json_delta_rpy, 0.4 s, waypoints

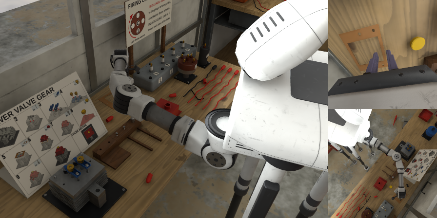R 754 -404 40, -1 0 -100, -92 38 1, 24. Base. Camera 256 667 957, 20 -74 -64, -95 -30 5

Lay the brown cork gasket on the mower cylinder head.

{"arm": {"position": {"x": -2.6, "y": -1.3, "z": -29.3}, "rotation": {"roll": -0.2, "pitch": -0.2, "yaw": -0.2}}, "base": {"forward": -0.1, "left": -0.2, "turn_left": 0.0}}
